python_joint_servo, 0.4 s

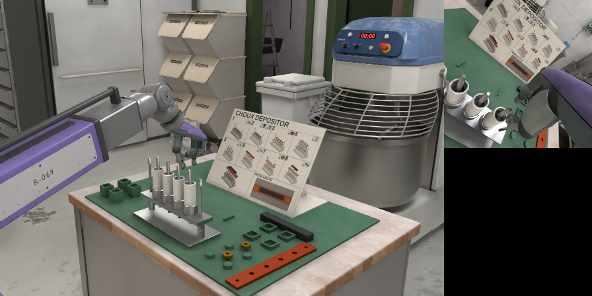R joints -15 102 105 -10 -66 17, 715 167 1132, 0 0 -100, 100 -1 0, 9, tips 15 28 122, 15 67 123, 6 37 87, -9 31 78, -18 32 70. Torso joints 712. Base. Camera -36 -784 1550, 65 70 -30, 74 -68 0
arm.servo_j([-0.266, 1.779, 0.105, -0.177, -1.156, 0.295])
arm.gripper.move(0.009)
arm.move_thumb(0.015, 0.028, 0.122)
arm.move_index(0.015, 0.067, 0.123)
arm.move_middle(0.006, 0.037, 0.087)
arm.move_ring(-0.009, 0.031, 0.078)
arm.move_little(-0.018, 0.032, 0.070)
torso.move(0.712)
base.move(0.000, 0.000, 0.000)

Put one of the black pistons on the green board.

arm.servo_j([-0.265, 1.770, 0.104, -0.174, -1.148, 0.299])
arm.move_index(0.016, 0.067, 0.123)
arm.move_little(-0.018, 0.033, 0.070)
